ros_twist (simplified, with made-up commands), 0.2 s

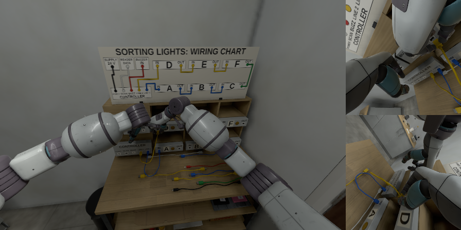R 781 90 239, 46 5 -89, -11 99 0, 2, tips 24 43 153, 24 73 156, 9 56 78. L 724 237 242, -1 38 -92, -96 -27 -10, 14, tips 22 -34 153, 23 -82 155, 9 -54 92. Base. Head 0 29. Camera 158 0 694, 88 0 -48, 0 -100 0

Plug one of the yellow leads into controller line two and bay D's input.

right_twist: {linear: {x: 0.004, y: 0.007, z: 0.003}, angular: {x: 0.00, y: 0.00, z: 0.00}}
right_gripper: {position: 0.000}
right_thumb: {thumb_x: 0.000, thumb_y: 0.000, thumb_z: 0.000}
right_index: {index_x: 0.000, index_y: 0.000, index_z: 0.000}
right_middle: {middle_x: 0.000, middle_y: 0.000, middle_z: 0.000}
left_twist: {linear: {x: 0.002, y: -0.008, z: 0.000}, angular: {x: 0.00, y: 0.00, z: 0.00}}
left_gripper: {position: 0.013}
left_thumb: {thumb_x: 0.000, thumb_y: 0.000, thumb_z: 0.000}
left_index: {index_x: 0.000, index_y: 0.000, index_z: 0.000}
left_middle: {middle_x: 0.000, middle_y: 0.000, middle_z: 0.000}
cmd_vel: {linear: {x: 0.000, y: 0.000}, angular: {z: 0.00}}
head: {pan: 0.00, tilt: 0.00}
